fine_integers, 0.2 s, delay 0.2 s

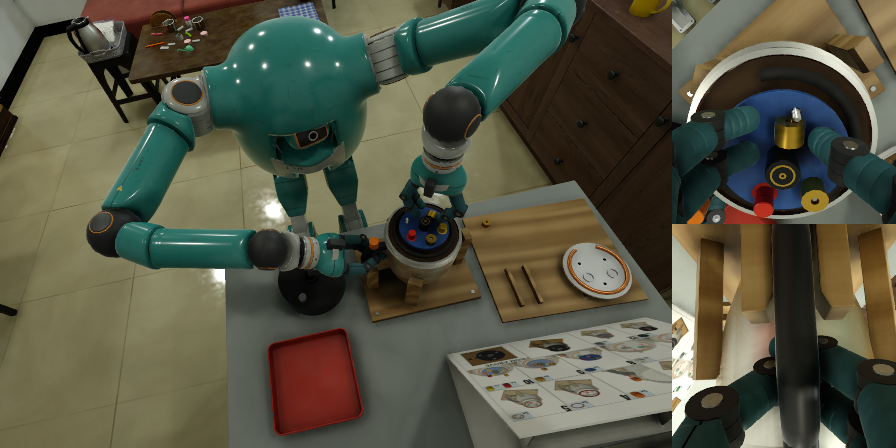R 484 97 131, 1 84 -54, -100 1 0, 0, tips 0 13 138, 12 0 142, -12 -2 142. L 459 206 225, -2 1 -100, 68 74 -1, 28, tips 0 23 145, 12 -22 146, -12 -22 147. Base. Camera 798 20 784, -54 1 -84, 19 97 -11
48385,9737,13080,-16052,16225,8726,0,0,1279,13832,1152,-2,14192,-1151,-241,14184,45930,20647,22457,-11344,-29076,-2,2792,0,2290,14532,1151,-2206,14648,-1151,-2216,14654,0,0,0

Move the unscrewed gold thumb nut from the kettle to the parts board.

48629,9418,13177,-16046,16234,8730,0,0,3175,12136,1152,-1797,13078,-1151,-2105,12973,45697,20245,21988,-11358,-29090,-1,2782,0,2301,14530,1151,-2218,14642,-1152,-2226,14648,1,-7,-3
